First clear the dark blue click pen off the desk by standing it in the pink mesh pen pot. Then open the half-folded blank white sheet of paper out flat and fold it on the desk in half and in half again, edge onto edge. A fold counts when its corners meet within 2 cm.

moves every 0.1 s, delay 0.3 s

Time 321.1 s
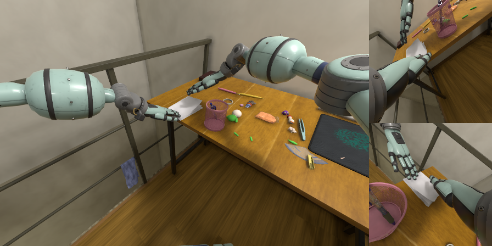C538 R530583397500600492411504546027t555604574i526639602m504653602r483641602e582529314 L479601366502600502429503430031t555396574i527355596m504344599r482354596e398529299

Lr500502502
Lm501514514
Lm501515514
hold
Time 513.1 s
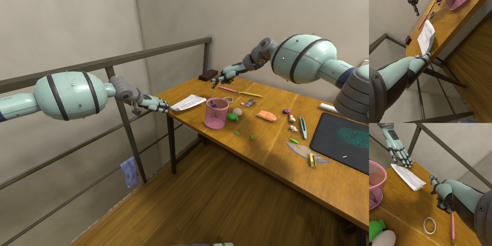C539 R549577406492599506418490557000t555604574i521604625m505540564r490538559e592532311 L466599385482596521429502430031t556396574i526355594m504346601r483355597e398541300

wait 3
L500501498
L500500498
L500499498
L500498498
L500497498
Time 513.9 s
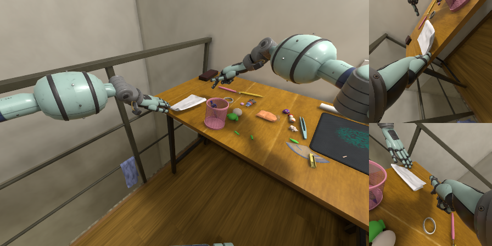C539 R549577406492599506418490557000t555604574i521604625m505540564r490538559e592532311 L466599385482596521429502430031t556396574i526355594m504346601r483355597e398541300

L500496499
L501495499
L501495499
L501495498
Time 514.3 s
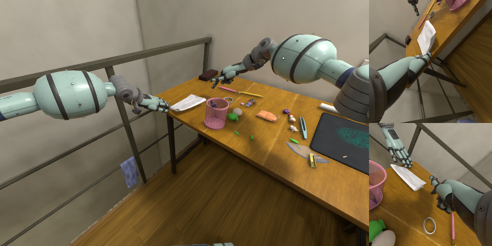C539 R549577406492599506418490557000t555604574i521604625m505540564r490538559e592532310 L465598384481596520429501429030t556396574i526355596m504346601r483355597e398540300

L500494498
L500493498
L500493498
L500493498
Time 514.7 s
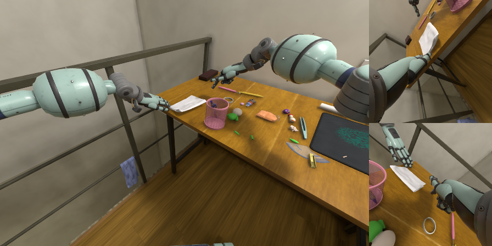C539 R549577406492599506418490557000t555604574i521604625m505540564r490538559e593532310 L466596384481596520429500429030t556396574i526356597m504346601r483355597e398539300

L500493498
L501493498
L501492498
L501490498
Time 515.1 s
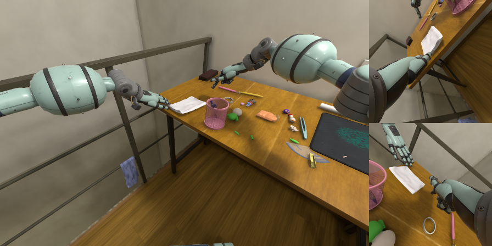C539 R549577406492599506418490557000t555604574i521604625m505540564r490538559e593532310 L466594384481596520429500429030t556396574i526356597m504346601r483355597e398538300

L500487499
L501485500
L504485502500499499500
L504490502
